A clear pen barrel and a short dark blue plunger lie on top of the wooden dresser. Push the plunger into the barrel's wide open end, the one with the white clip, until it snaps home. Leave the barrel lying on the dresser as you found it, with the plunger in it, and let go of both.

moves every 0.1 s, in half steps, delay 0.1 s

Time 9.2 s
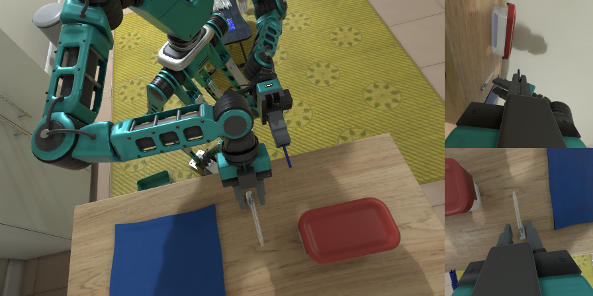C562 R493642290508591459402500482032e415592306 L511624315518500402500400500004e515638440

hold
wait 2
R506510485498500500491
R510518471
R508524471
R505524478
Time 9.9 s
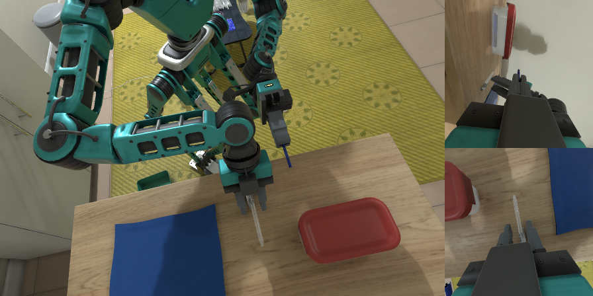C562 R494645286508590458402500482027e417593306 L511624315518500402500400500004e515638440

R503522488500498498500
R500518496
R498510498500500500500
R500502500
hold
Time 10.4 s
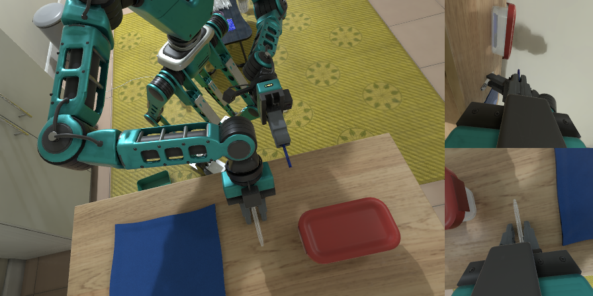C562 R494649284508591458402500481023e417594307 L511624315518500402500400500004e515638440

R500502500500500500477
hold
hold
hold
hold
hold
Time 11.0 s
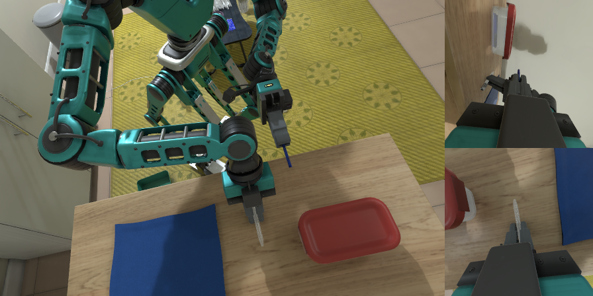C562 R494649284508591458402500481010e417594307 L511624315518500402500400500004e515638440

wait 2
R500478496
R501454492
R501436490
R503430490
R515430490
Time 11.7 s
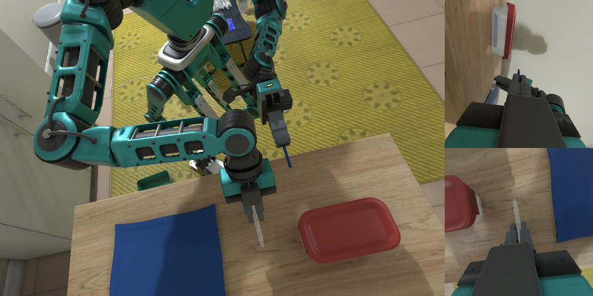C562 R495638282508591458402500481010e417590306 L511624315518500402500400500004e515638440

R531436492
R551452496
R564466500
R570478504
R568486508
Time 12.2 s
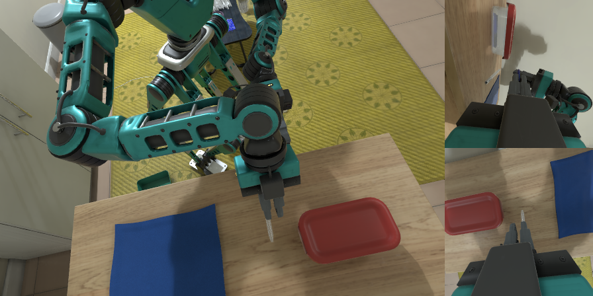C562 R507625281508591459402500482010e432587306 L511624315518500402500400500004e515638440

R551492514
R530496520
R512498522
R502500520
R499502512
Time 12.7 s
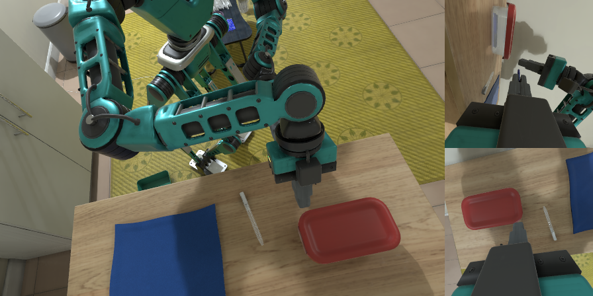C562 R517623286508591458402500481000e440587307 L511624315518500402500400500004e515638440

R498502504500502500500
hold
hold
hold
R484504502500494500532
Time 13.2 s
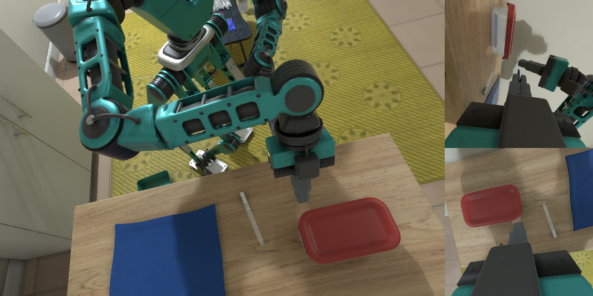C562 R516623287508590458402500482000e440587307 L511624315518500402500400500004e515638440

R464508502500490500500
R443510501500490500500
R431514504500490500500
R423526505502490500500
R425538505502490500500
